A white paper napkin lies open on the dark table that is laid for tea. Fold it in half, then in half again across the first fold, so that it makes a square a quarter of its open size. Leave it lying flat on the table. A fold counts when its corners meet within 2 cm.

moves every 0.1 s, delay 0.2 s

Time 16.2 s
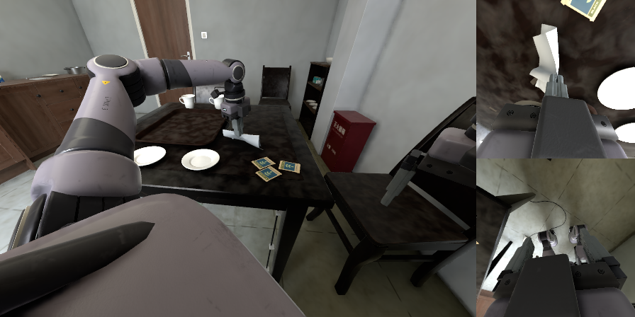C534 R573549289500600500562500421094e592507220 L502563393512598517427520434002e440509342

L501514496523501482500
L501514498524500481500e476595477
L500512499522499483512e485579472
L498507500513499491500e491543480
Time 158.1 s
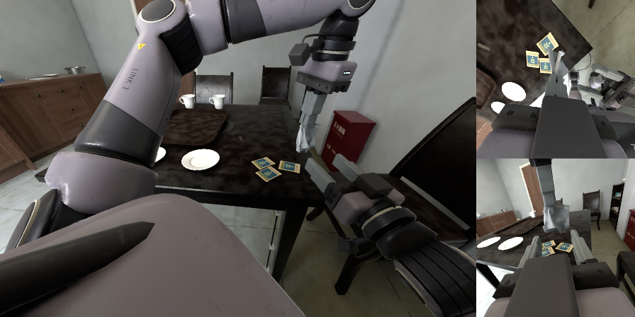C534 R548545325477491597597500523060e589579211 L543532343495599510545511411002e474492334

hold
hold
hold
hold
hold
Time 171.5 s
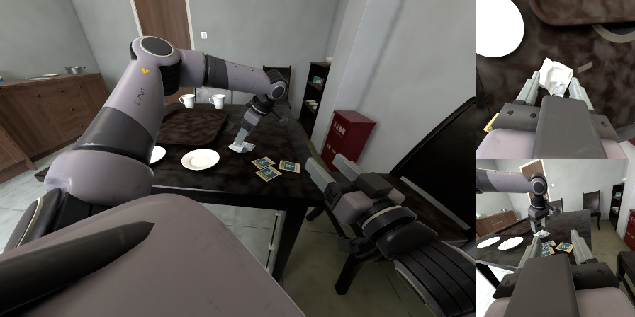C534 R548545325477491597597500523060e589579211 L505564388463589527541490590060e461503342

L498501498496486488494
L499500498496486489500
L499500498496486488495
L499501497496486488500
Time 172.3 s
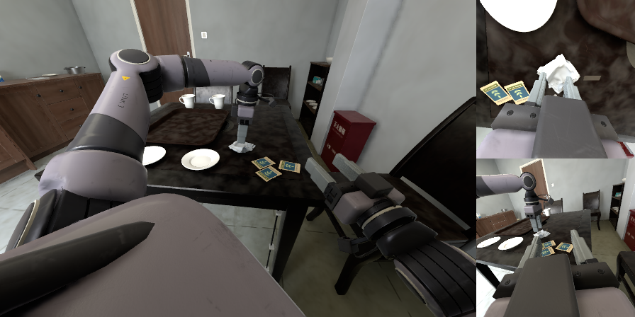C534 R548545325477491597597500523060e589579212 L504564386489599505499495600037e449507344

L500512499499497498500
L500510500
L500504500500500500500
hold
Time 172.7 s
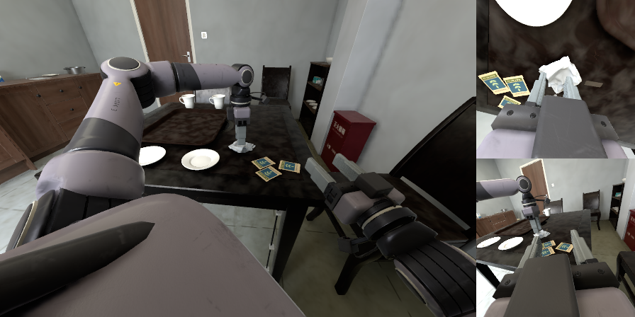C534 R548545325477491597597500523060e589579212 L503567386499600500486500599037e444510344

hold
hold
L500506500e498507502
L500513500e498508502
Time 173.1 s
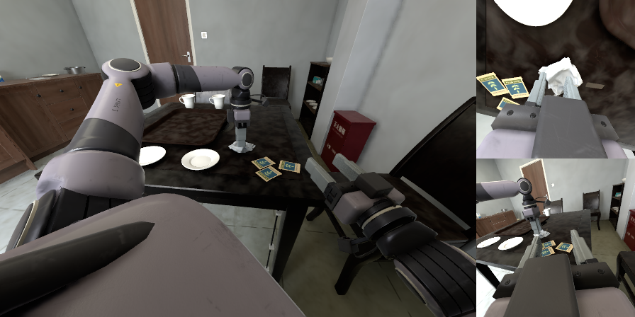C534 R548545325477491597597500523060e589579212 L503568386499600500486500599037e444511344

L499516500
L500512500
L500510500
L500508500
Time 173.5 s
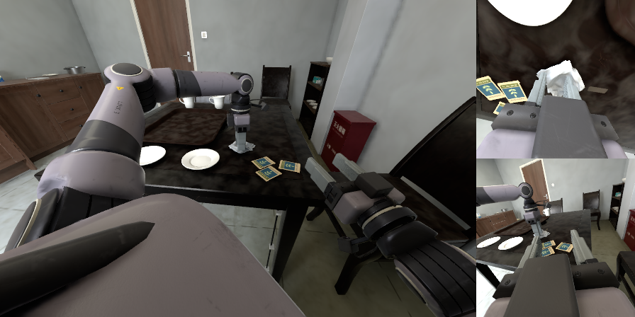C534 R548545325477491597597500523060e589579212 L503572386500600500486499599037e444513345

L500506500
L500505500
L500504500
hold
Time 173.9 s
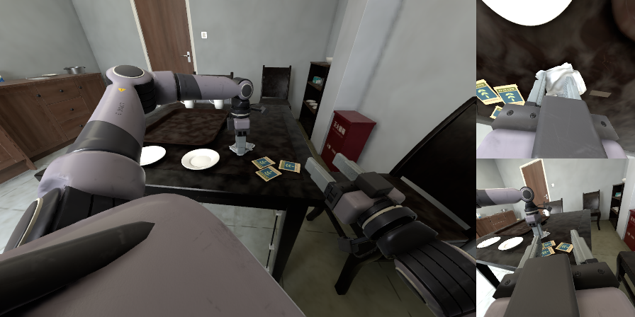C534 R548545325477491597597500523060e589579212 L503575386499600501486499599037e444514345

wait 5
L500504500
L500505500500500500507
L500505501
L499505503499499500517
L499505505
L499505507500500500523
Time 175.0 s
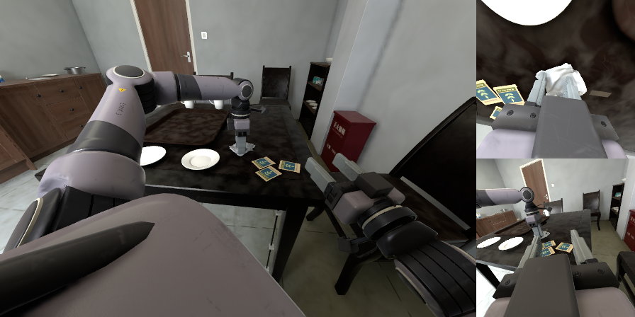C533 R548545325477491597597500523060e589579212 L504575386500600501486499599037e444514345

L498505507
L498505507500500500511
L498504507
L498504507499500500507
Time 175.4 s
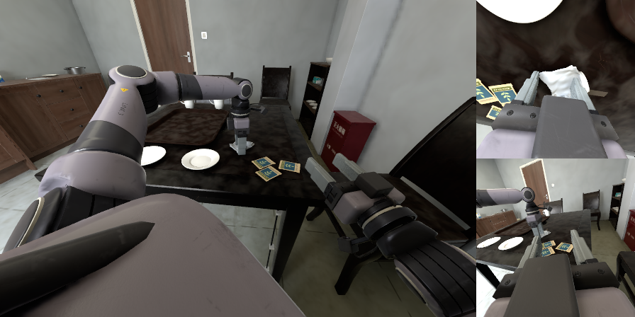C533 R548545325477491597597500523060e589579212 L503576388500600501486499599074e445514345

L498504506
L499504505
hold
hold
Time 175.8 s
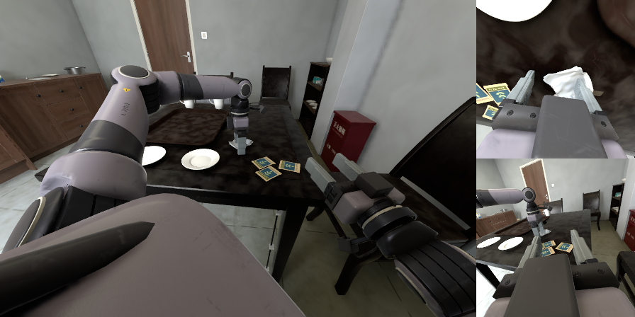C534 R548545325477491597597500523060e589579212 L503576391500600501486499599081e446514346

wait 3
L499494500
L499484501499501500500
L500480503499505500500
L500483505499509500503
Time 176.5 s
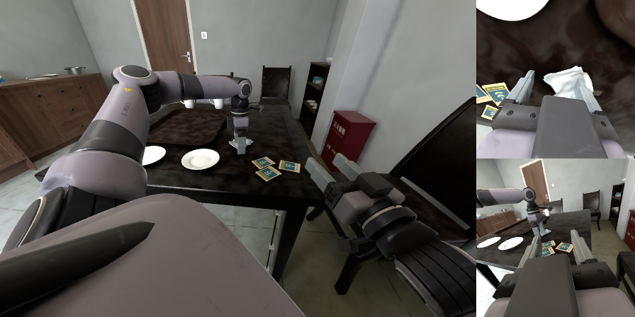C534 R548545325477491597597500523060e589579212 L503575391500600501486499599082e446514345

L499489507500513500500
L499492509500516500504
L500494509500517500500
L500495509500517500500
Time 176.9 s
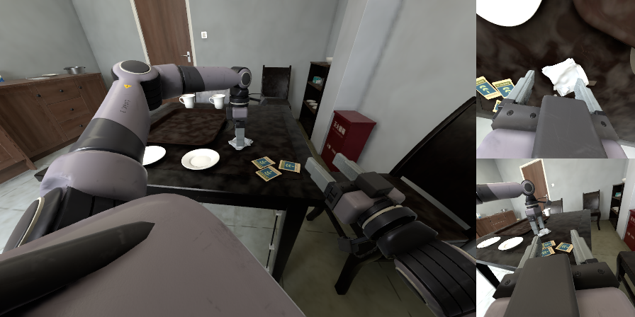C534 R548545325477491597597500523060e589579212 L502568393500600500498500600082e448512345

L500495509500517500500
L499494510500516500503
L499494510500516500500
L499494509500517500500
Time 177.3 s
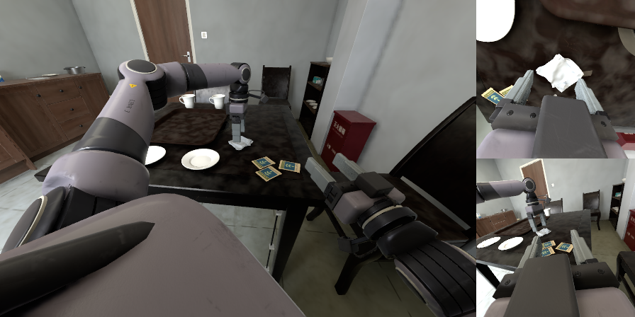C534 R548545325477491597597500523060e589579212 L502566397500600500522500597086e451511346

L500495509500517500500
L500495509500516500500
L500497506500510500500
hold
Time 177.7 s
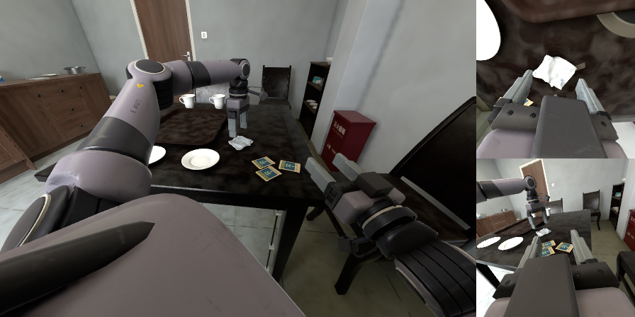C534 R548545325477491597597500523060e589579212 L502563401500600500545501589089e455511346

hold
L500500500
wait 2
L500501499504501506500
L501501498509503512500
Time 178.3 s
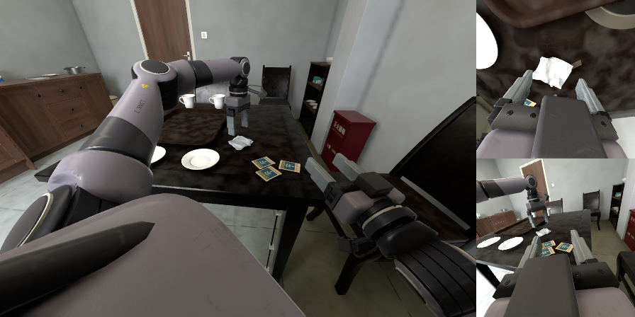C534 R548545325477491597597500523060e589579212 L502562402500600499553501585089e457511346

L502501497511504514500
L501501497511503514500
L500502497511503514500
L501501497511503514500
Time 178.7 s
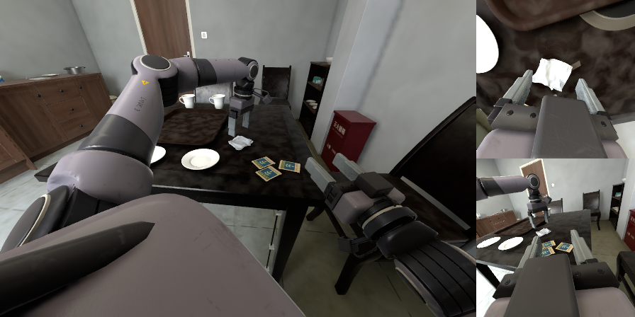C534 R548545325477491597597500523060e589579212 L502562402487599510556499583089e458509345

L501501497510503514500
L501501497510503515500
L501501497511503515500
L501502497511503514500e513497498
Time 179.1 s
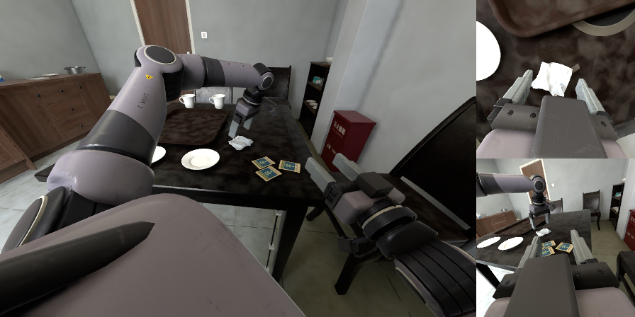C534 R548545325477491597597500523060e589579212 L503563400468591526559498580089e462505344

L501502497511503514500
L501502497510503514500
L501501497511503515500
L500501498510503513500
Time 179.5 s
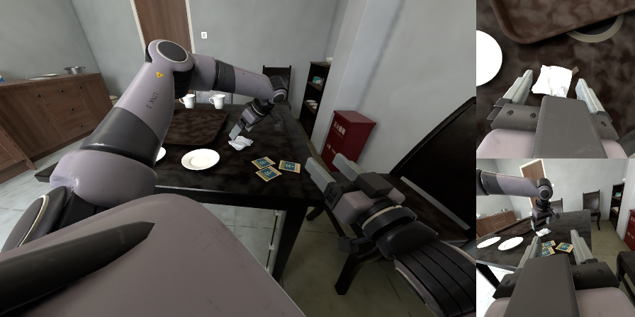C534 R548545325477491597597500523060e589579212 L503564399452578541563499577089e468504343

L500501498506502508500
L500500499502501503500
hold
hold
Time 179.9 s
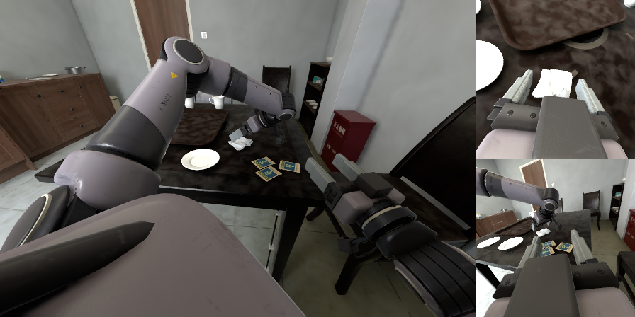C534 R548545325477491597597500523060e589579212 L503564398442562552567500575089e474503341

L501499500490512498495
L501498499480524495489
L501497497476529494500
L502498497476530494485
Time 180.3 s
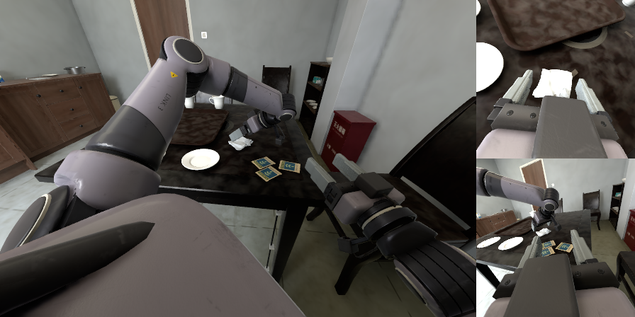C534 R548545325477491597597500523060e589579211 L504564398445565553571503570089e472502341

L502498498476530494500
L501498498476530494495
L502498498476530494500
L502498497476529494494
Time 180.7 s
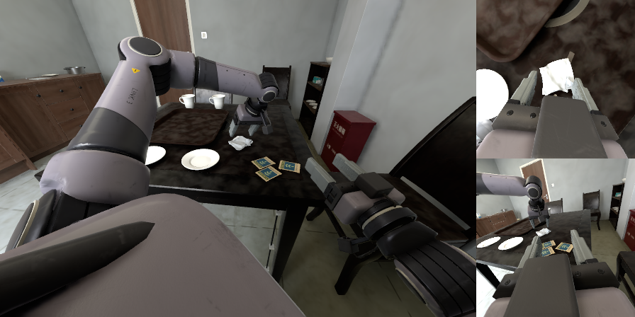C534 R548545325477491597597500523060e589579212 L504563397473586544594514531072e455503342

L502499497475530495500
L502499497476531495496
L503500496483533497500
L502500496490535498496
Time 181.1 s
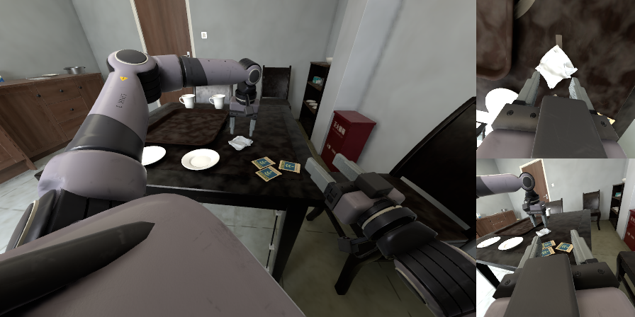C534 R548545325477491597597500523060e589579212 L505562396494598518599509485061e449508344

L502500496496537500500
L503501496499539500496
L503502496500539500500
L503502496500539500496
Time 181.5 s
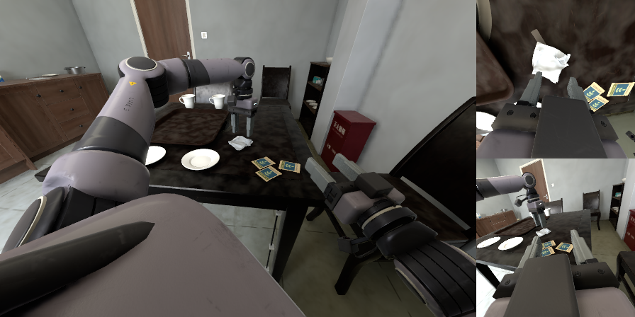C534 R548545325477491597597500523060e589579212 L506562394500600500579500439053e452510345

L503502495500538500500
L504502495501539500496
L503503496501539500500
L503503496501538500496
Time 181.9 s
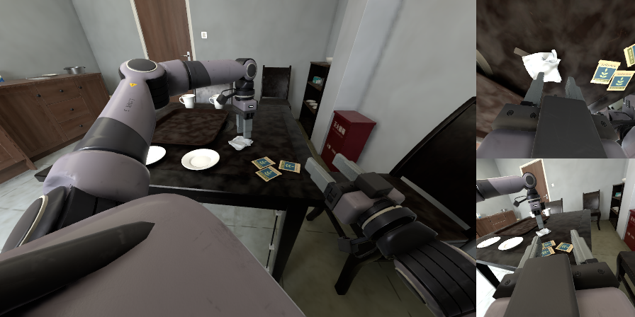C534 R548545325477491597597500523060e589579212 L507563392501600500535500406045e452511345

L503503495500539500500
L503503496500539500497e499506502
L502505496500538500500e500504502
L502507496499538500500e501500500
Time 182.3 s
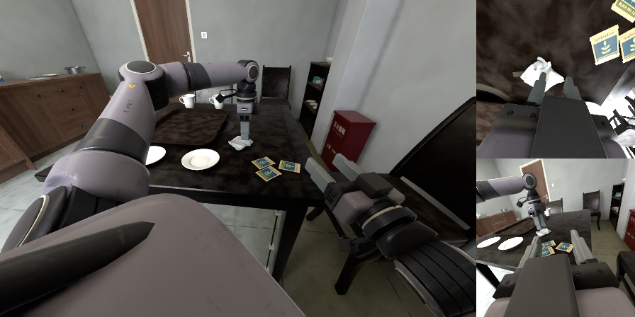C534 R548545325477491597597500523060e589579212 L509564391500600500479500402037e451512346

L503512496498539499500e503501501
L502516498496537499500e506503502
L500513499497523500500e504502501
L500505500499509500500
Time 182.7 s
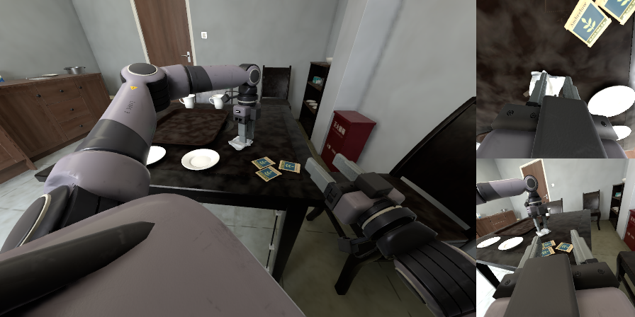C534 R548545325477491597597500523060e589579212 L510567389500600498430499428034e452513346

hold
hold
hold
L501504500
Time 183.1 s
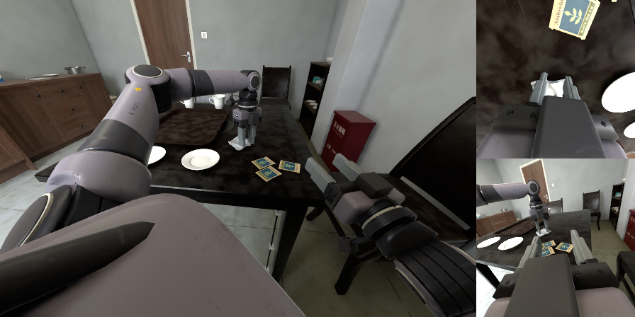C534 R548545325477491597597500523060e589579211 L510571389500600495417497444034e453514346

L501509500
L500511500
L500509500
L500507499e502497500
L500506500e503495499
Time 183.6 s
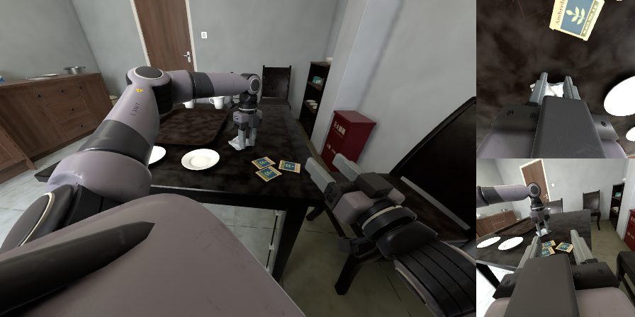C534 R548545325477491597597500523060e589579212 L510573389500600495417497444034e453514347

L500503500
L500502500
hold
hold
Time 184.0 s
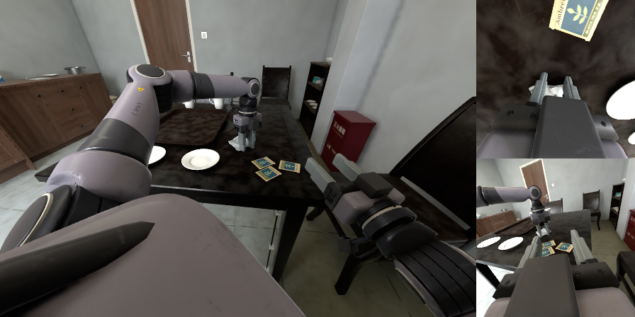C534 R548545325477491597597500523060e589579212 L510575389500600495417497444034e453513347

L500502500
hold
hold
L500503500500500500500
hold
L500503500500500500500
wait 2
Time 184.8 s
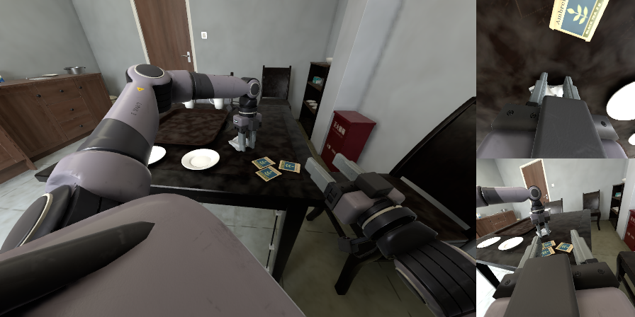C534 R548545325477491597597500523060e589579212 L510576389500600496417498444034e453513347

hold
hold
L500503500500500499500
hold
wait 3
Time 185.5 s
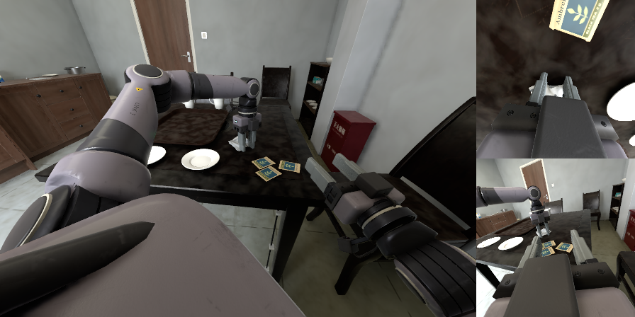C534 R548545325477491597597500523060e589579212 L510576389501600497417499444034e452513347

hold
hold
hold
L500503500500500500503
hold
L500503500500500500507
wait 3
L499503500499500500503
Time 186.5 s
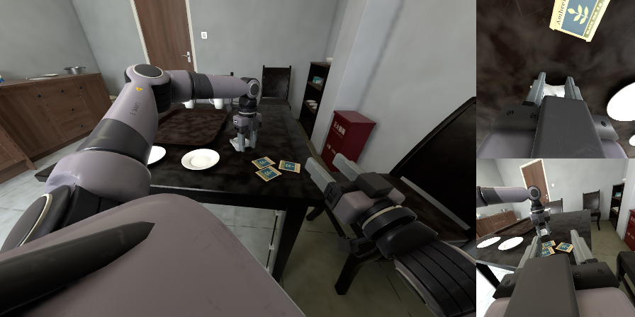C534 R548545325477491597597500523060e589579212 L510576389501600497417499444041e452513346

hold
hold
hold
hold
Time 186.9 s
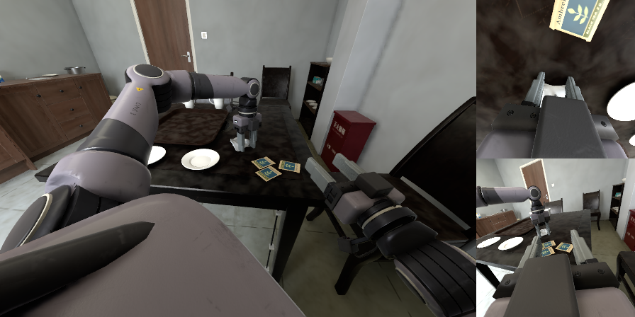C534 R548545325477491597597500523060e589579212 L510575389501600496417498444044e453513346

hold
hold
hold
L500500500
hold
hold
hold
L500502500500500500503
L499503500500500500507
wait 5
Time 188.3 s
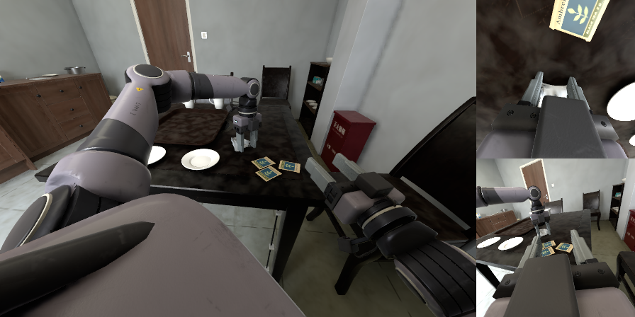C534 R548545325477491597597500523060e589579212 L510576389501600497417499444050e452513346

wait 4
L499495500
L499487500500500500503
L499480501500499500500
L498480503500497500521
L494482508501492500500
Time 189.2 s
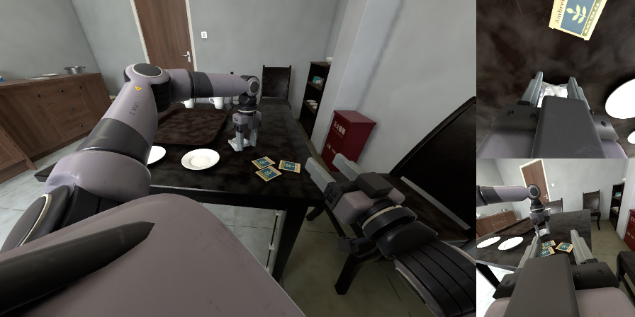C534 R548545325477491597597500523060e589579211 L510573389501600496417498444051e452513346

L490485513502487501518
L488486516502485501500
L489487515502486501500
L493492509501491500500
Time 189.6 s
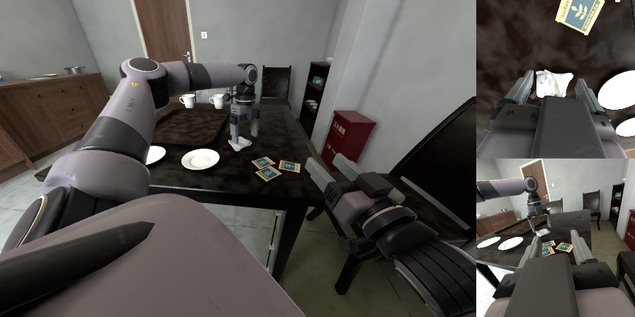C534 R548545325477491597597500523060e589579212 L507566392501600498424499435090e452510345

hold
hold
L500500500
hold
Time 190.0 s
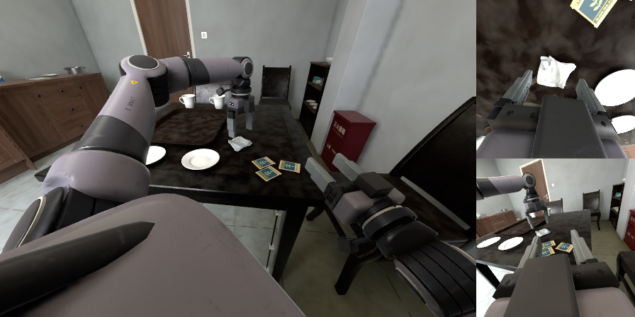C534 R548545325477491597597500523060e589579212 L504562396501600500433500426090e453509345

hold
L502501503500485501487
L504502506500469501475
L506503508500462501500
L506502507500462500464
L506502507500462500500
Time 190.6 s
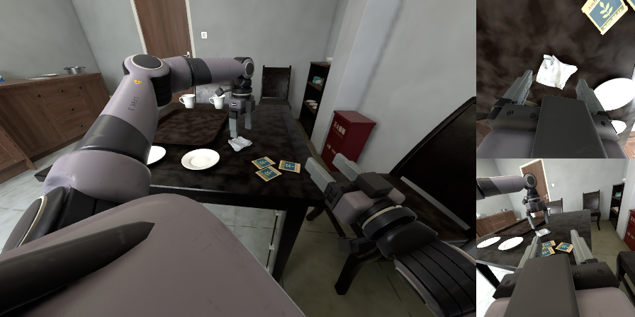C534 R548545325477491597597500523060e589579212 L505562397500600500450500413090e455509345

L505502507500462500488
L505502507500462500500
L505502506500462500488
L505502506500462500500
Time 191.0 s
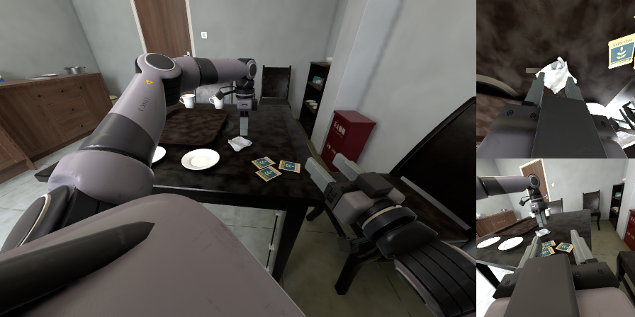C534 R548545325477491597597500523060e589579212 L507563400500600500503500400042e460509345

L504505505500463500500
L504511504501467499500
L503517504502472497500
L502513503502483498500
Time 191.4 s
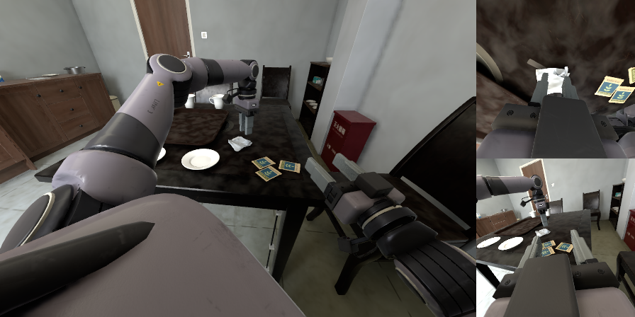C534 R548545325477491597597500523060e589579212 L509564402500600500554500416030e465509345

L500505501
L501500500
hold
hold
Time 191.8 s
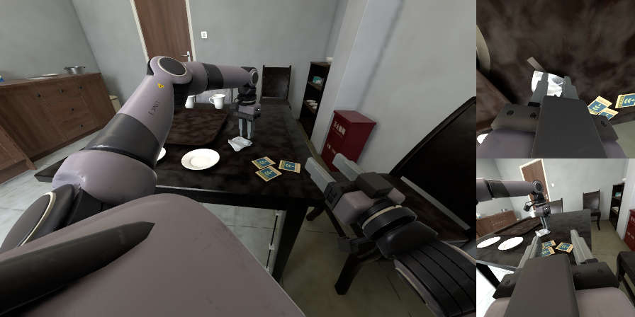C534 R548545325477491597597500523060e589579212 L510569403502600503575500433030e464510346

hold
L499505500501500499500
L498510500
L498512499
L500511500
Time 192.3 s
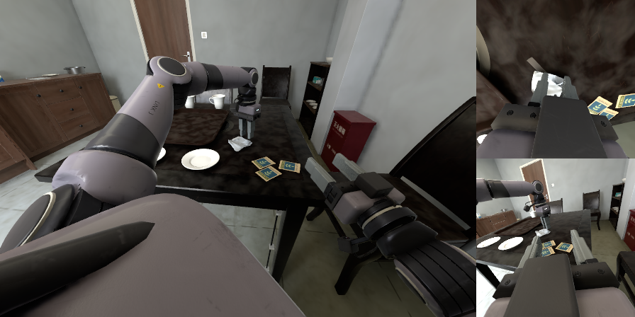C534 R548545325477491597597500523060e589579212 L510570404502600503574500433030e463510346

L500510500
L500508500500500500497
L500505500
L500503500
